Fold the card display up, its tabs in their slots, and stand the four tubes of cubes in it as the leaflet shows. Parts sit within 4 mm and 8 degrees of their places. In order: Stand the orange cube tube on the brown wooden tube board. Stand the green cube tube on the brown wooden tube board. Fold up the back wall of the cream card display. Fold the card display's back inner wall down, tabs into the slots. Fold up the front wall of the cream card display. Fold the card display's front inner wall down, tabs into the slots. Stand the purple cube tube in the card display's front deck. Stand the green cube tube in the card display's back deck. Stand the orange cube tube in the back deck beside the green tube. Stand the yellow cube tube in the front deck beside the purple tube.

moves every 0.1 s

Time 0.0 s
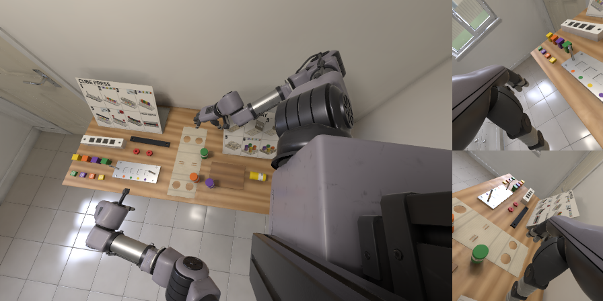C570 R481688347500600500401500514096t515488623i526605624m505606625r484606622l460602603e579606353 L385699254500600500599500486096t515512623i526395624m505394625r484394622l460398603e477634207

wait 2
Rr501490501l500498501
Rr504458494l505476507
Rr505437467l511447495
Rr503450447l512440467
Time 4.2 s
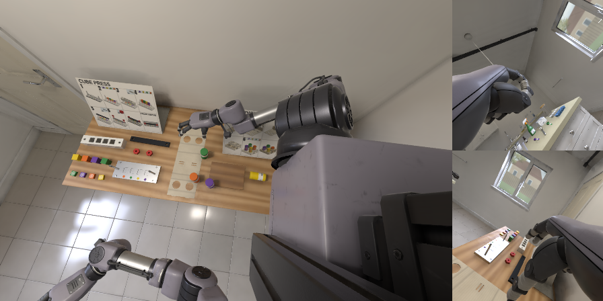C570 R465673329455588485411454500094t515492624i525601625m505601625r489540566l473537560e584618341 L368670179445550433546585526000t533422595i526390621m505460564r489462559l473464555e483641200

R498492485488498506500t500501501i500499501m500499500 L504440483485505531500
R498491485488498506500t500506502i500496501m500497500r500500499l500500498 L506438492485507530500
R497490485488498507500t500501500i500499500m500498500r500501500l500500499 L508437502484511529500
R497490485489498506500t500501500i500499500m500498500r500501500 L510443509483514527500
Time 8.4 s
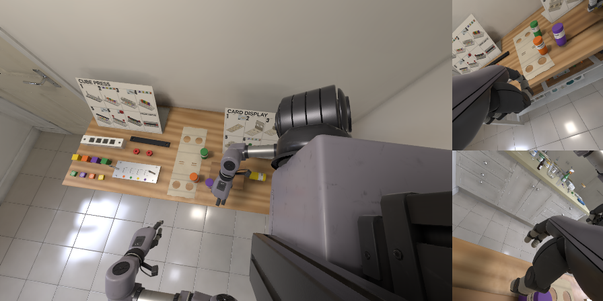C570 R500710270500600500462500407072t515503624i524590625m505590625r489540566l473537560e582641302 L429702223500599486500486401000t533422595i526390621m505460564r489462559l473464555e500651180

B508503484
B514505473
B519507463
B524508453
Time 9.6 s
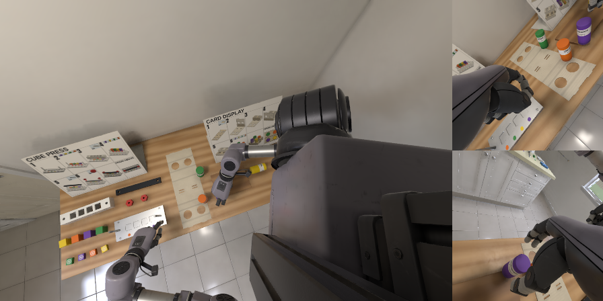C570 R500710270500600500462500407072t515503624i524590625m505590625r489540566l473537560e582641302 L429702223500599486500486401000t533422595i526390621m505460564r489462559l473464555e500651180

B539511425
B537511429
B534510434
B529509442
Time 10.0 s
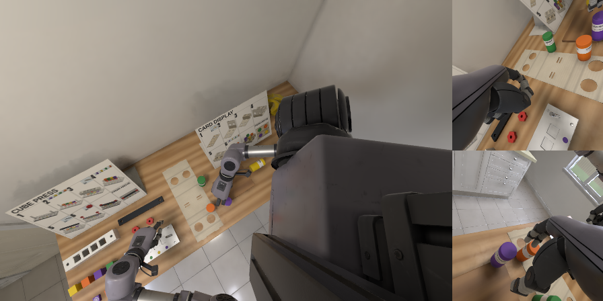C570 R500710270500600500462500407072t515503624i524590625m505590625r489540566l473537560e582641302 L429702223500599486500486401000t533422595i526390621m505460564r489462559l473464555e500651180

B525508451
B520507460
B515506469
B511504479
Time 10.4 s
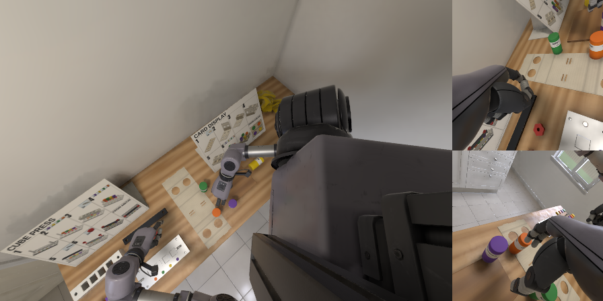C570 R500710270500600500462500407072t515503624i524590625m505590625r489540566l473537560e582641302 L429702223500599486500486401000t533422595i526390621m505460564r489462559l473464555e500651180

L501500500 B505502490
B502502494
B502506489
B504511478
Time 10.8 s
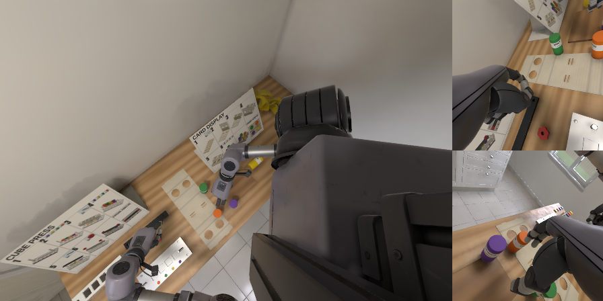C570 R501710270500600500462500407072t515503624i524590625m505590625r489540566l473537560e582641302 L429702223500599486500486401000t533422595i526390621m505460564r489462559l473464555e500651180

B507517466
B510522456
B512526448
B514529440
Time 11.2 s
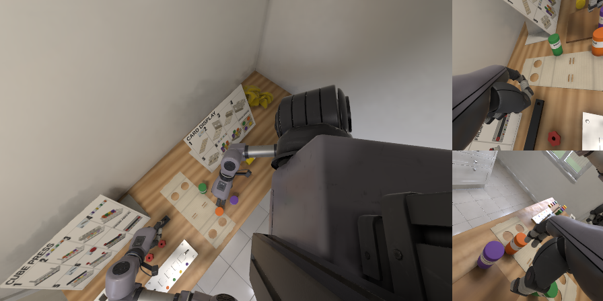C570 R500710270500600500462500407072t515503624i524590625m505590625r489540566l473537560e582641302 L429702223500599486500486401000t533422595i526390621m505460564r489462559l473464555e500651180

B515532434
B516535428
B517536425
B518537422
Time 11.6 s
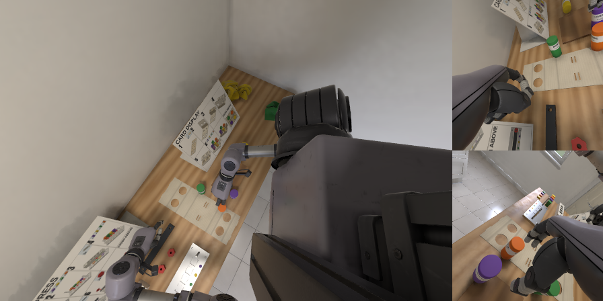C570 R501710270500600500462500407072t515503624i524590625m505590625r489540566l473537560e582641302 L429702223500599486500486401000t533422595i526390621m505460564r489462559l473464555e500651180

B519538420
B518538422
B517536425
B516534429
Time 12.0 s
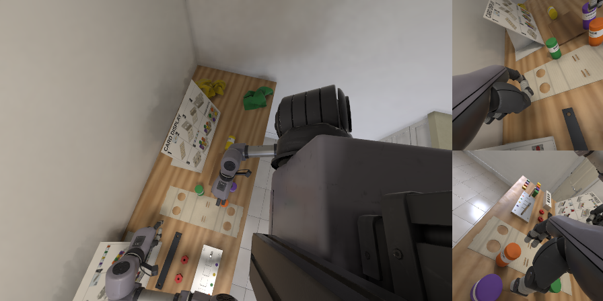C570 R500710270500600500462500407072t515503624i524590625m505590625r489540566l473537560e582641302 L429702223500599486500486401000t533422595i526390621m505460564r489462559l473464555e500651180

B515532433
B514530438
B512526448
B509521457
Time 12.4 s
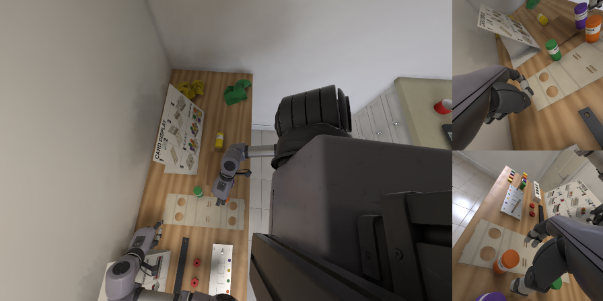C570 R500710270500600500462500407072t515503624i524590625m505590625r489540566l473537560e582641302 L429702223500599486500486401000t533422595i526390621m505460564r489462559l473464555e500651180

B507516466
B505512476
B503507487
hold
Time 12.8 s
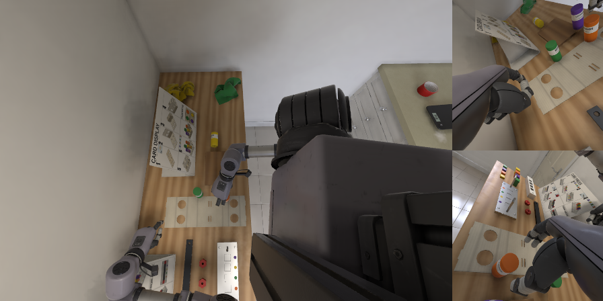C570 R500710270500600500462500407072t515503624i524590625m505590625r489540566l473537560e582641302 L429702223500599486500486401000t533422595i526390621m505460564r489462559l473464555e500651180

hold
hold
hold
R501508496
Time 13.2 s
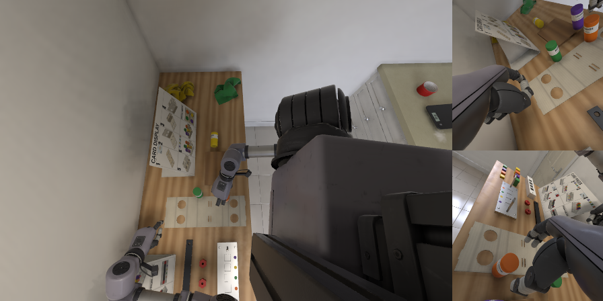C570 R500710270500600500462500407072t515503624i524590625m505590625r489540566l473537560e582641302 L429702223500599486500486401000t533422595i526390621m505460564r489462559l473464555e500651180

R502517493500499500500
R502521491
R502519492
R502512495
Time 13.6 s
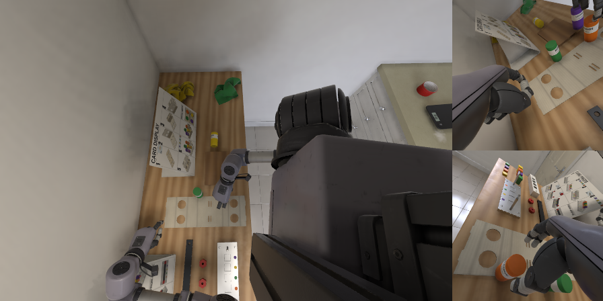C570 R501718267500600500463500407072t515503624i524590625m505590625r489540566l473537560e581643296 L429702223500599486500486401000t533422595i526390621m505460564r489462559l473464555e500651180

hold
hold
hold
R499510499t500502500i500499500m500498500
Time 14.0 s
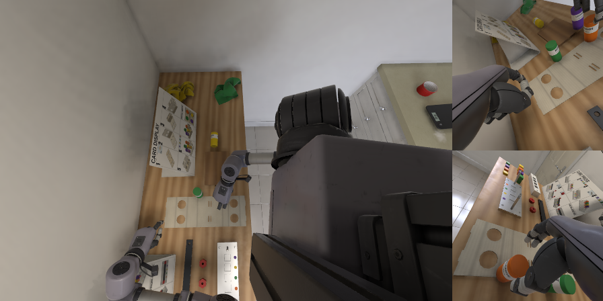C570 R502718266500600500463500407072t515503624i524590625m505590625r489540566l473537560e581643295 L429702223500599486500486401000t533422595i526390621m505460564r489462559l473464555e500651180

R498521499t500504500r500500499l500501499
R498525499t500509500i500496500m500496500r500500498l500501498
R499523501t500502500i500497500m500498500r500500499l500501500
R500514501t500502500i500499500l500500501
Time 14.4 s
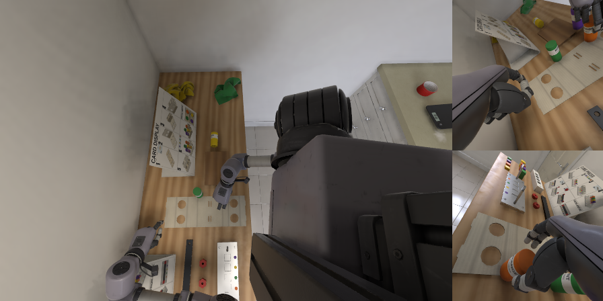C570 R501728266500600500463500407063t515509624i524587625m505587625r489540565l473538559e577645293 L429702223500599486500486401000t533422595i526390621m505460564r489462559l473464555e500651180

R500505500t500499500i500498500m500498500r500500501
hold
Rt500501500
Rt500505500i500496500m500496500
Rt500508500i499493500m500493500
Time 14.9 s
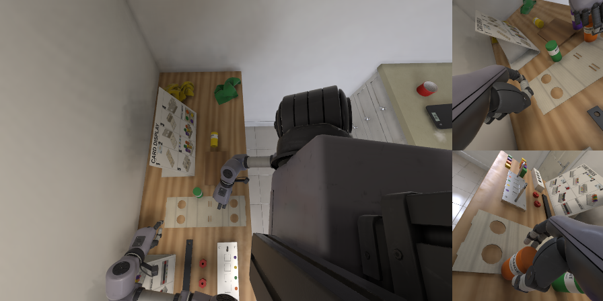C570 R501729266500600500463500407059t515510624i524585625m505584625r489540566l473538560e577646293 L429702223500599486500486401000t533422595i526390621m505460564r489462559l473464555e500651180

Rt500511500i499491500m500490500
Rt500511500i499490500m500489500
Rt500499500i500499500m500499500
Rt500504499i500497499m500498499r500500499l500500499
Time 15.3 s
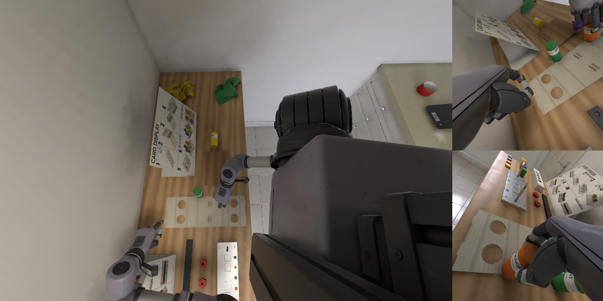C570 R501729266500600500463500407040t515520625i523574625m505574626r489540566l473538560e577646293 L429702223500599486500486401000t533422595i526390621m505460564r489462559l473464555e500651180

Rt501511498i500495499m500495498r500500497l500500497
Rt501518497i499490499m500491498
Rm500492498r500500497l500500497
Rt501516497i499491499m500491498r500500497l500500498
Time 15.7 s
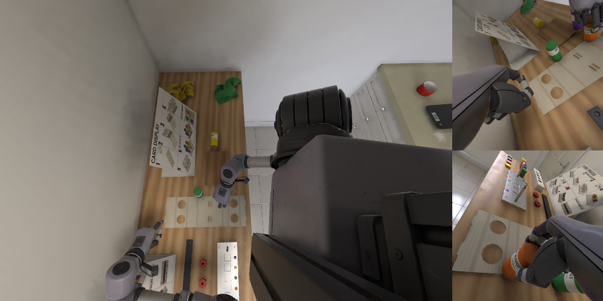C570 R501729266500600500463500407035t515522624i523573625m505573625r489540563l473538557e577646293 L429702223500599486500486401000t533422595i526390621m505460564r489462559l473464555e500651180

Rl500500498
Rr500500497l500500498
Rl500501498
Rt502517496r500501497l500501498
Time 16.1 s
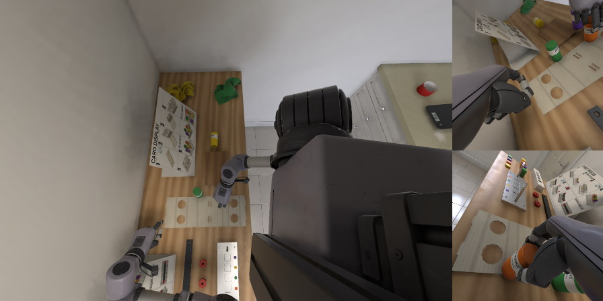C570 R501729266500600500463500407035t515522624i523572625m505572625r489540559l473538554e577646293 L429702223500599486500486401000t533422595i526390621m505460564r489462559l473464555e500651180

R500497500
R500481500r500501498l500501498
R500464500
R500456500
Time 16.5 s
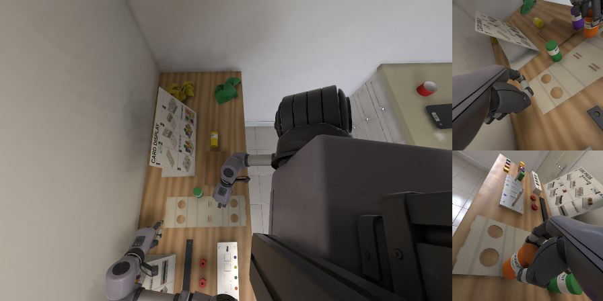C570 R501721266500600500463500407035t515522624i523572626m505572625r488541557l472539552e580644294 L429702223500599486500486401000t533422595i526390621m505460564r489462559l473464555e500651180

R499458500r500501499l500501499
R498460503
R499464510
R498473522
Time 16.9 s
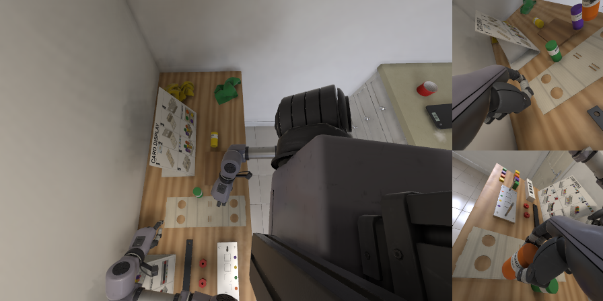C570 R500703268500600500463500407035t515522624i523572626m505572625r488542556l472540551e583641301 L429702223500599486500486401000t533422595i526390621m505460564r489462559l473464555e500651180

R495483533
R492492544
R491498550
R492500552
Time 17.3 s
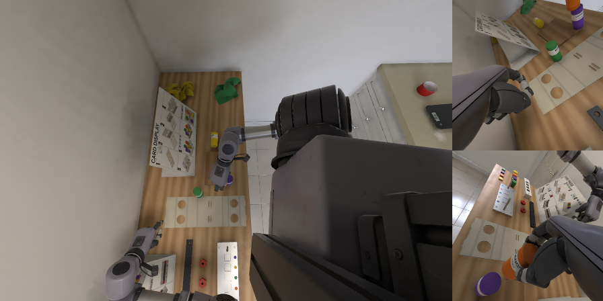C570 R498699286500600500463500407035t515522624i523572626m505572625r488542556l472540551e579635325 L429702223500599486500486401000t533422595i526390621m505460564r489462559l473464555e500651180

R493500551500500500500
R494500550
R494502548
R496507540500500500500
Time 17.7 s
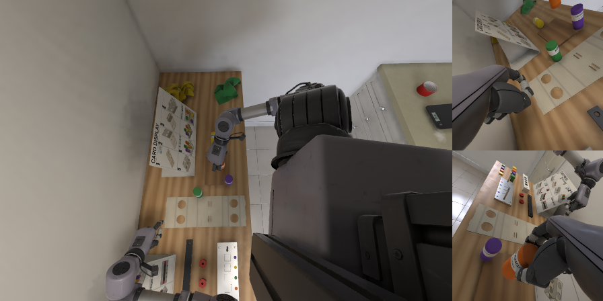C570 R495699308500600499463500407035t515522624i523572626m505572625r488542556l472540551e573625342 L429702223500599486500486401000t533422595i526390621m505460564r489462559l473464555e500651180

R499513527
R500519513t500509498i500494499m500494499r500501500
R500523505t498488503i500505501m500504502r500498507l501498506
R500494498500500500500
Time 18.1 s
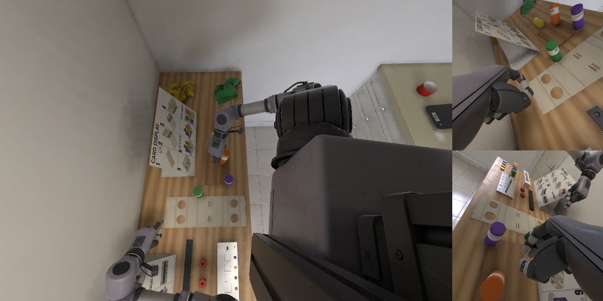C570 R494706315500600499463499407012t516536622i522564624m505564623r488542557l472540552e571627341 L429702223500599486500486401000t533422595i526390621m505460564r489462559l473464555e500651180

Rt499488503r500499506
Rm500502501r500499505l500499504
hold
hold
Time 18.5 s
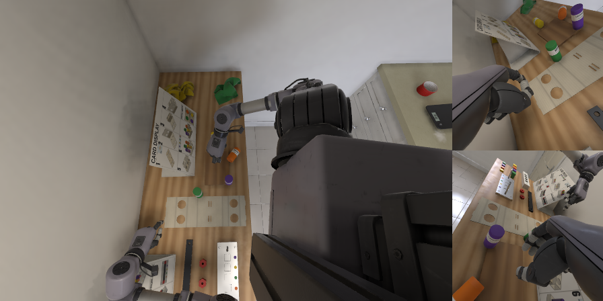C570 R494702315500600499463499407030t515524624i522570625m505569625r489540566l473538559e572624344 L429702223500599486500486401000t533422595i526390621m505460564r489462559l473464555e500651180

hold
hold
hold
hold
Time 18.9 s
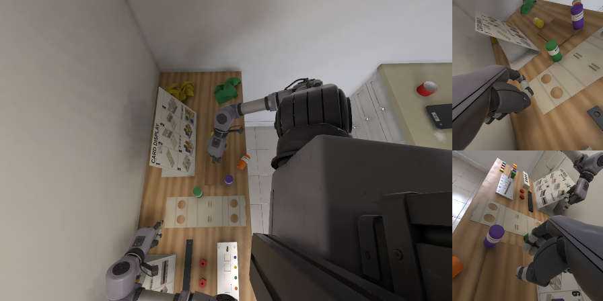C570 R494702315500600499463499407030t515524624i522570625m505569625r489540566l473537559e572624344 L429702223500599486500486401000t533422595i526390621m505460564r489462559l473464555e500651180

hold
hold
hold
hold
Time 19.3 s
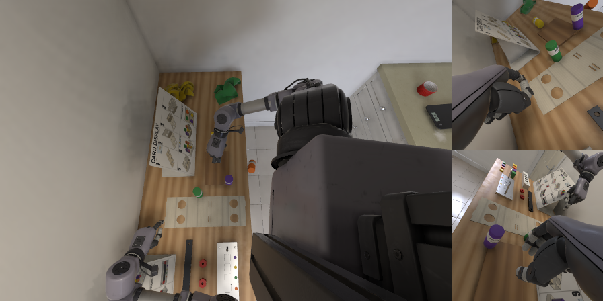C570 R494702315500600499463499407030t515524624i522570625m505569625r489540566l473537559e572624344 L429702223500599486500486401000t533422595i526390621m505460564r489462559l473464555e500651180

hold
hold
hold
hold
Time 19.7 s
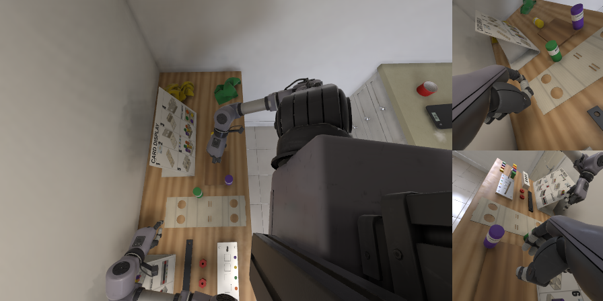C570 R494702315500600499463499407030t515524624i522570625m505569625r489540566l473537559e572624344 L429702223500599486500486401000t533422595i526390621m505460564r489462559l473464555e500651180

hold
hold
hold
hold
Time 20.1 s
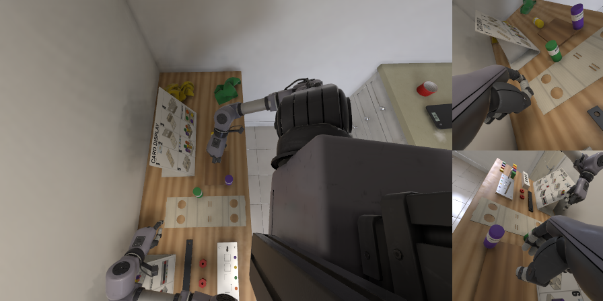C570 R494702315500600499463499407030t515524624i522570625m505569625r489540566l473537559e572624344 L429702223500599486500486401000t533422595i526390621m505460564r489462559l473464555e500651180

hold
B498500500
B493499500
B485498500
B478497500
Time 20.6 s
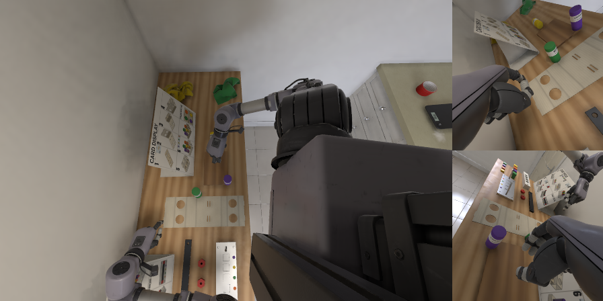C570 R494702315500600499463499407030t515524624i522570625m505569625r489540566l473537559e572624344 L429702223500599486500486401000t533422595i526390621m505460564r489462559l473464555e500651180

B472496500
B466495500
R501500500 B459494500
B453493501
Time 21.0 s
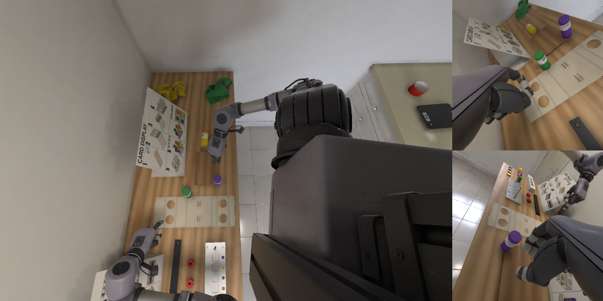C570 R494702315500600499463499407030t515524624i522570625m505569625r489540566l473537559e572624344 L429702223500599486500486401000t533422595i526390621m505460564r489462559l473464555e500651180

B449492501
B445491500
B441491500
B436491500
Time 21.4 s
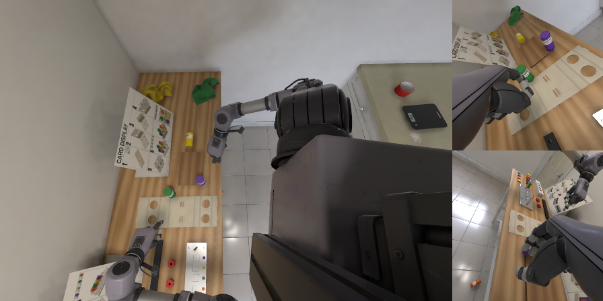C570 R494702315500600499463499407030t515524624i522570625m505569625r489540566l473537559e572624344 L429702223500599486500486401000t533422595i526390621m505460564r489462559l473464555e500651180

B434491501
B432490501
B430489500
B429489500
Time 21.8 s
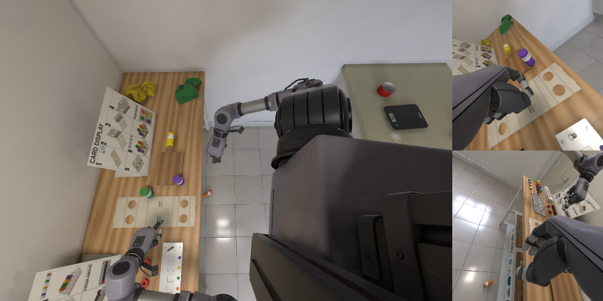C570 R494702315501600499463499407030t515524624i522570625m505569625r489540566l473537559e572624344 L429702223500599486500486401000t533422595i526390621m505460564r489462559l473464555e500651180

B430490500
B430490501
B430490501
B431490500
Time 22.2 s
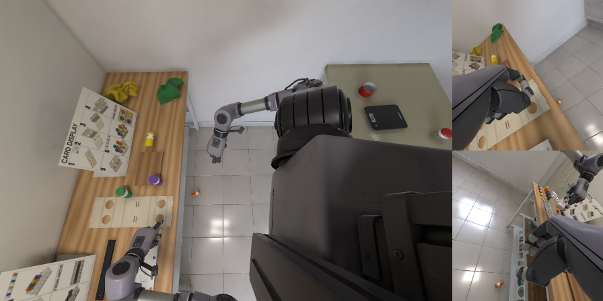C570 R495702315501600499463499407030t515524625i522570625m505569625r489540566l473537559e572624344 L429702223500599486500486401000t533422595i526390621m505460564r489462559l473464555e500651180

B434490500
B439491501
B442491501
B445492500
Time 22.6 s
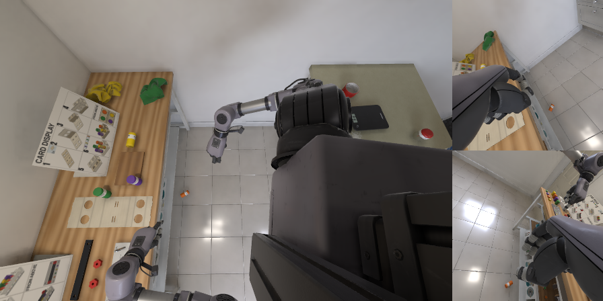C570 R494702315501600499463499407030t515524625i522570625m505569625r489540566l473537559e572624344 L429702223500599486500486401000t533422595i526390621m505460564r489462559l473464555e500651180

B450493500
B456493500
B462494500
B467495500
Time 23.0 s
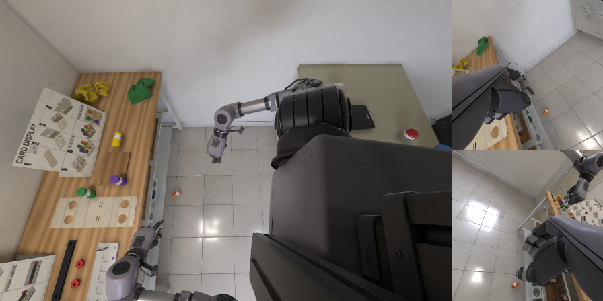C570 R494702315501600499463499407030t515524625i522570625m505569625r489540566l473537559e572624344 L429702223500599486500486401000t533422595i526390621m505460564r489462559l473464555e500651180

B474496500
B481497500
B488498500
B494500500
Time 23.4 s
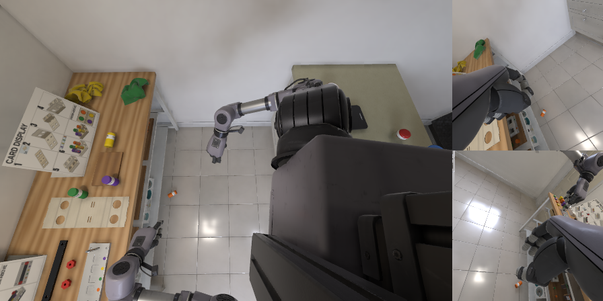C570 R495702315501600499463499407030t515524625i522570625m505569625r489540566l473537559e572624344 L429702223500599486500486401000t533422595i526390621m505460564r489462559l473464555e500651180

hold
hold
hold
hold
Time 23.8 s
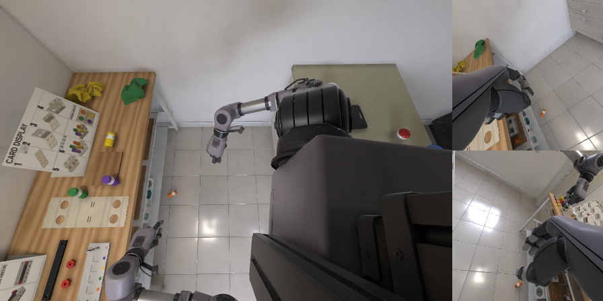C570 R494702315500600499463499407030t515524625i522570625m505569625r489540566l473537559e572624344 L429702223500599486500486401000t533422595i526390621m505460564r489462559l473464555e500651180

hold
R500508494498501505500t500498500i500502500m500502500
R499515488495502510500t500499500i500501500m500501500
R501519485495502512500t500496500i500504500m500504500
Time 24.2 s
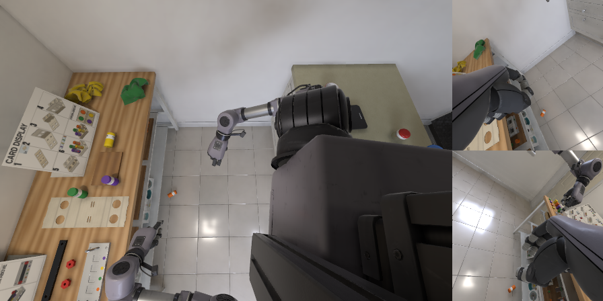C570 R494707311491599494462491408032t515523624i523571625m505571625r489540566l473537559e574627340 L429702223500599486500486401000t533422595i526390621m505460564r489462559l473464555e500651180

R501518488497503512500t500499500i500501500m500501500
R503518489498504512500t500496500i500504500m500504500
R505519488499504511500t500499500i500501500m500501500
R506520489500505510500t500496500i500504500m500504500
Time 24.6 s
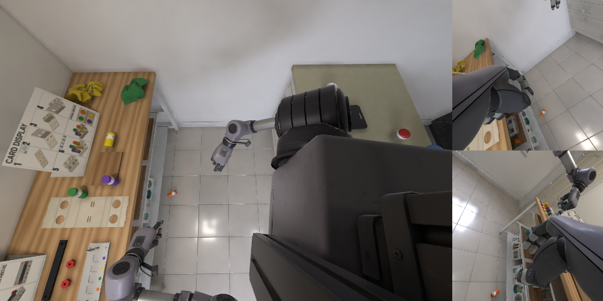C570 R495715306474596492459482411039t515520624i523574625m505574625r489540566l473537559e580631329 L429702223500599486500486401000t533422595i526390621m505460564r489462559l473464555e500651180

R507520491501506510500t500499500i500501500m500501500
R510521491502506508500t500496500i500504500m500504500
R512522490504506507500t500499500i500501500m500501500
R513522491505506506500t500496500i500504500m500504500
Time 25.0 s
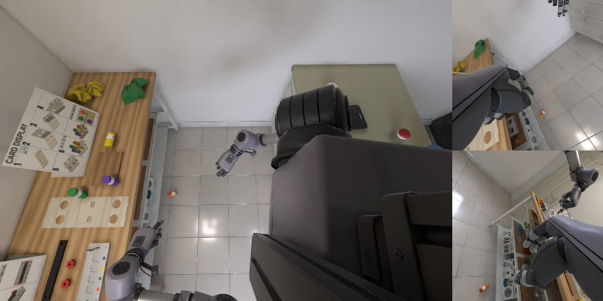C570 R498724302462592499453480414045t514517624i523577625m505577626r489540566l473537559e585635316 L429702223500599486500486401000t533422595i526390621m505460564r489462559l473464555e500651180

R516523491506506505500t500499500i500501500m500501500
R518524490507506503500t501495500i500504500m500504500
R520524488507507502500t501499500i500501500m500501500
R523524486507506500500t500496500i500503500m500504500
